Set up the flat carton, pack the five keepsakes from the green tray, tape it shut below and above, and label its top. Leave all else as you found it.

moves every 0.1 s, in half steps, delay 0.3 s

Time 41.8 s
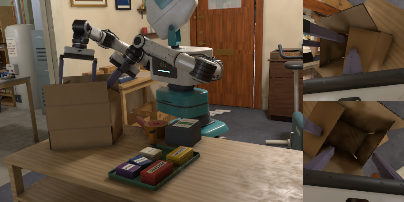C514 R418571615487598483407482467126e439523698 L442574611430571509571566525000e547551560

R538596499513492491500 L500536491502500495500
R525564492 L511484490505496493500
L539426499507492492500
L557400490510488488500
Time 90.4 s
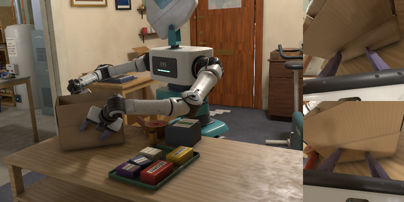C514 R423612629535551421411543488080e424573753 L431611579452563561584553511080e533581568

hold
hold
R502502508 L497502504
R500500527498500501460 L501502484504502500517
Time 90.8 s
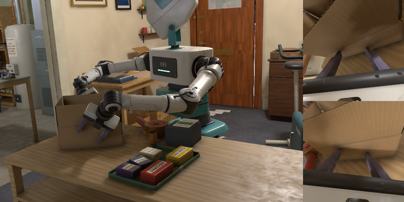C514 R425612630532554422410542493080e424570754 L430611579453567557584554506080e531579568

R493492532499498503460 L507506459501484493500
R490482525498494505460 L512508452502468486500
R490476512497490508500 L516514452503456479500
R488472503498490510460 L517514454503448474500
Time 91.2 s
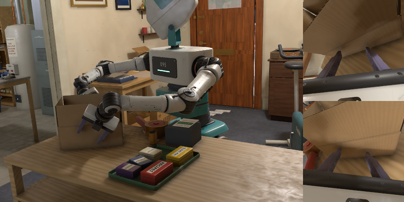C514 R425611634532554422409542492080e425570758 L430612575452567556585552511080e531579568

R487472502498490510460 L520512455504444476500
R487472502496490511460 L524510453505444478500
R487474502495490509500 L525508450507444479500
R487474502495488509500 L526504449508442480500
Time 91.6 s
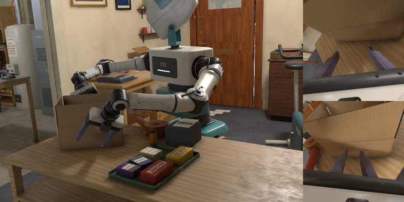C514 R422605636534555424408535484040e425568758 L434615564447575538582536544097e541578563

R486474503495488509500 L528502448507442483500
R486474503495490507500 L532500447509442487500
R485472501495490507500 L534498446510440488500
R487472502493490508500 L534496446510440488500
